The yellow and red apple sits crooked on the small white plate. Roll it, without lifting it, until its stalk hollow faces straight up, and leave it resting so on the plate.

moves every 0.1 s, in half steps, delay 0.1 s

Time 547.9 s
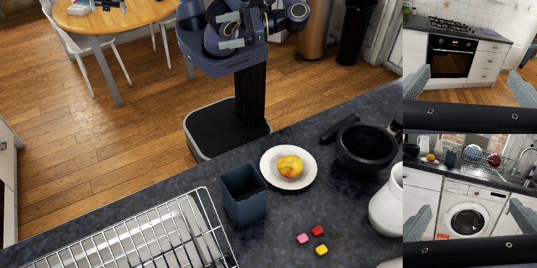C547 R392629551533507406412466467110e418570639 L499617463400507499498483598110e558572530

hold
L500504497505498491500
L499510489512494473500
L500518469519488456500
R500498503 L506524450525482445500
L514530428525478443500
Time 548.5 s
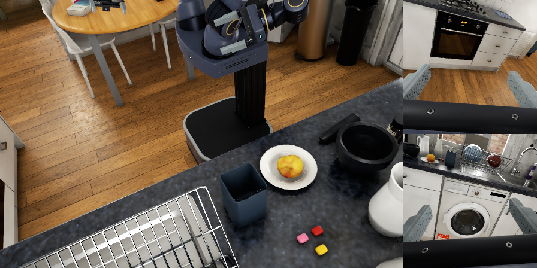C547 R392630551533507406412466467110e418570639 L499621456407535494483473595110e544563529

L525532408525476443500
L531530398522474446500
L534530395520474449500
L536528395514474452500
L539528394512474455500
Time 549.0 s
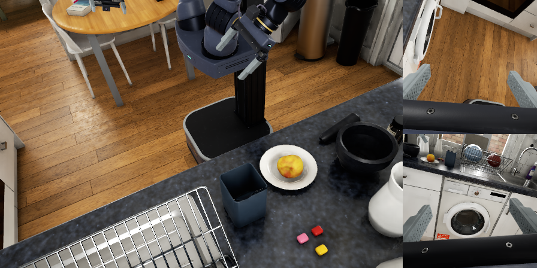C547 R392629551533507406412466467110e418570639 L507629430438577487448472581110e523558508

R502500501 L542528394509474458500
L542528397507474461500
L544526398505474463500
L545526400505474463500
L547528398502474463500
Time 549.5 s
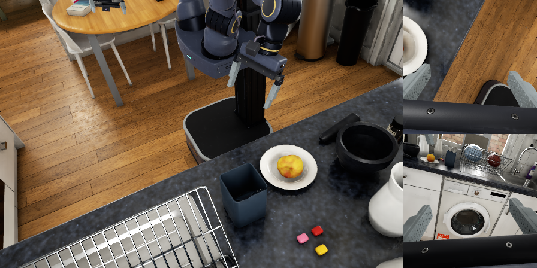C547 R392630551533507406412466467110e418570639 L518637402473595484423489563110e503567482

L549528398501474462500
L550526401500474463500
L550526403497474463500
L545526415497478466500
L538520433496482473500
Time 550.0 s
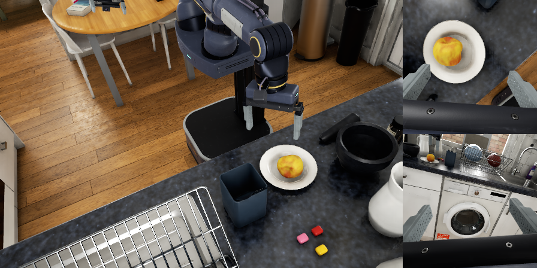C547 R392630551533507406412466467110e418570639 L531645376510598483412517544110e497590459

L524510460496488483500
L510500485
hold
hold
L500498503500500500500
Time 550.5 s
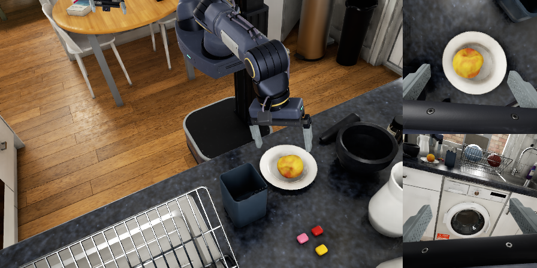C547 R392630551533507406412466467110e418570639 L534647370518597483411524539110e498597454

hold
L505504504500500500469
L515526504500502500500
L520548504503506500500
L523560504504506501500
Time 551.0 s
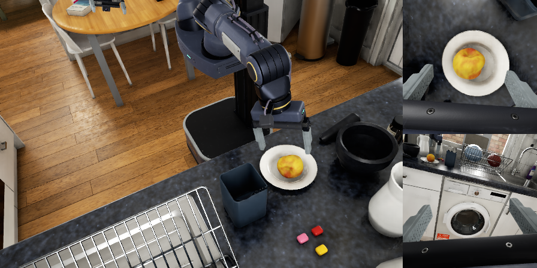C547 R392630551533507406412466467110e418570639 L536653371518597483412523541088e498598454

L520560501502504501500
L517556499
L513548498500502500500
L508534499e498524487
L506520500e496516492
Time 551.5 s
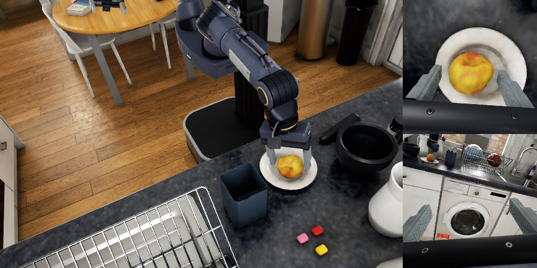C547 R392630551533507406412466467110e418570639 L540667370517597484413522543079e499604451

L502510501
hold
L500498503
L500496503500500500470
hold
hold
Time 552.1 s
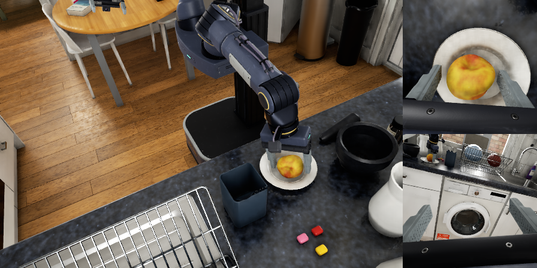C547 R392630551533507406412466467110e418570639 L540668370517597484413522543079e499605450

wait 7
L502496504
hold
hold
hold
L494494498
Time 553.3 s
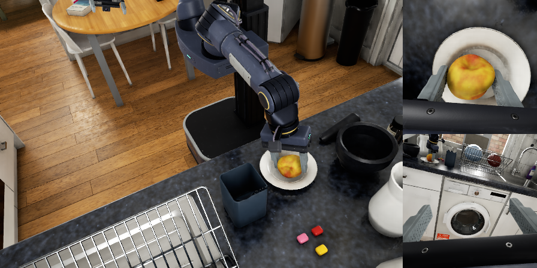C547 R392630551533507406412466467110e418570639 L540668370517597484413522543060e499604451

L488496493
L486496491
L491498492499498502500
L497494497491496508500
L503494505481494513500
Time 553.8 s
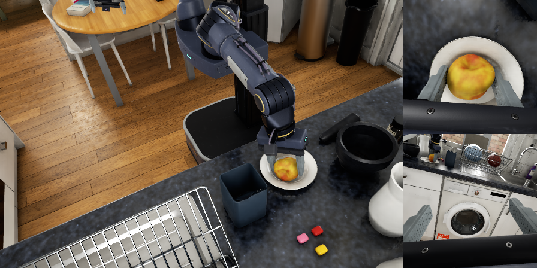C547 R392630550533507406412466467110e418570639 L538668367515597482412521542060e499605450

L505492510475492518500
L505492510473490519500
L506492508472488518500
L506492508470488520500
L507492511472490518500
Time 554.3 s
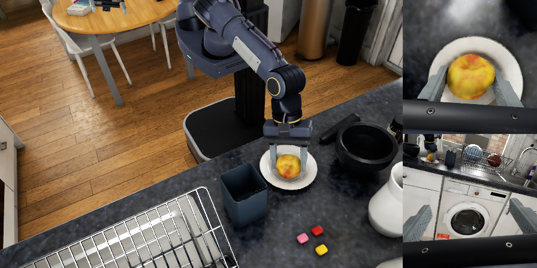C547 R392630551533507406412466467110e418570639 L539667369502591459405515528060e499591458

L507492511470490517500
L507494511469488515500
L507494511470488517500
L508494512469488515500
L507494511469490515500
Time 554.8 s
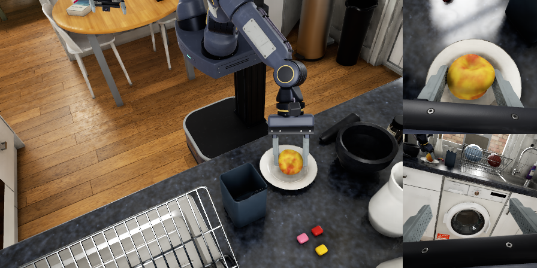C547 R392630551533507406412466467110e418570639 L540666371495575435401506515060e507581466

L505496512470490514500
L505496512468490513500
L502496513468490513500
L505496512468490513500
L507496511467490511500
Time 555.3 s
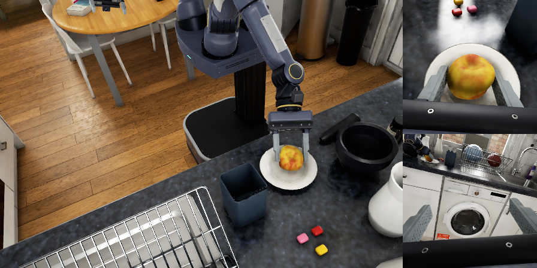C547 R392630551533507406412466467110e418570639 L541666374494554416400497505060e514578469

L508496509465488510500
L505494510469490508500
L506494508476492506500
hold
L503498503496498502500
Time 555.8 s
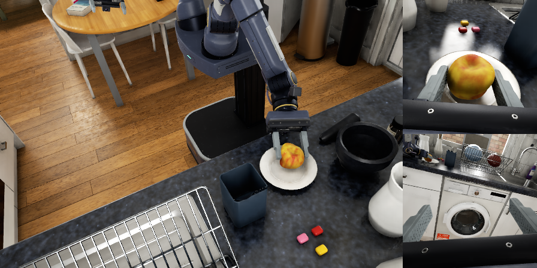C547 R392630551533507406412466467110e418570639 L542666375498533406400491499060e513582465

hold
hold
L500496503500500500515
hold
hold
hold
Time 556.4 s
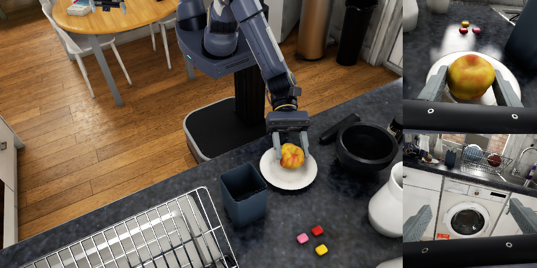C547 R392630551533507406412466467110e418570639 L542666375498533406400491498060e513582465

hold
hold
hold
hold
L502482513
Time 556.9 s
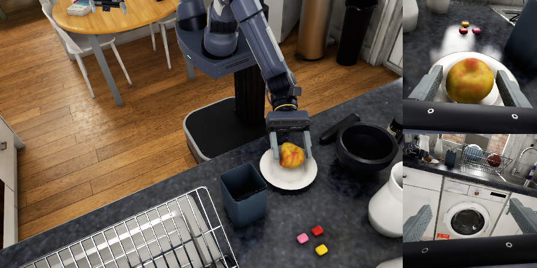C547 R392630551533507406412466467110e418570639 L542665375498533406400491498075e513582465

L503464524
L507446532503500500500
L506436534510500501535
L501430527521498500500
L500428518530496499500
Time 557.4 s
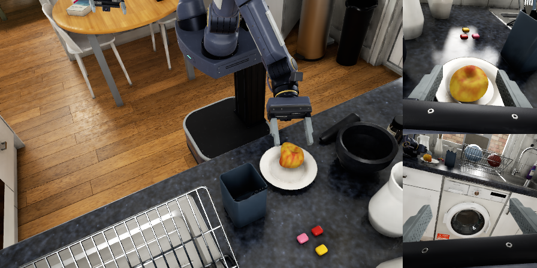C547 R392630551533507406412466467110e418570639 L543654382499538407400491498075e515570479

L502440510528496498500
L506456502521496497500
L503466497517498499500
L503476497511498499500
hold
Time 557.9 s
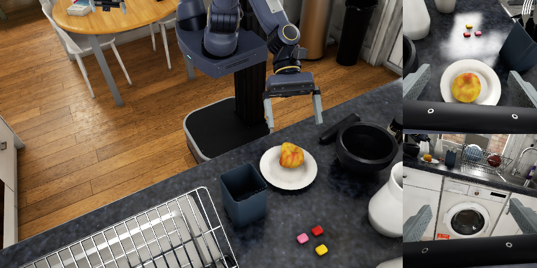C547 R392630551533507406412466467110e418570639 L543641382502556417400494493110e516563490

hold
L500500503
hold
hold
hold
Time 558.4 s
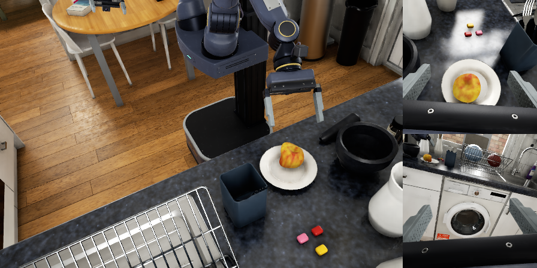C547 R392630551533507406412466467110e418570639 L543640383503557418400494492110e516563490

hold
hold
hold
hold
hold
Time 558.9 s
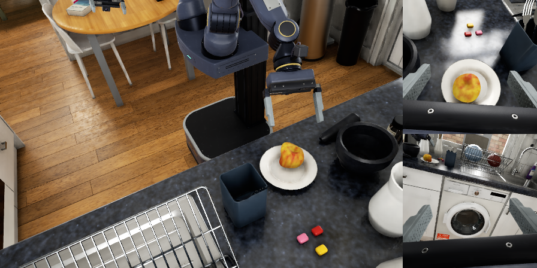C547 R392630551533507406412466467110e418570639 L543640383503557418400494492110e516563490

done
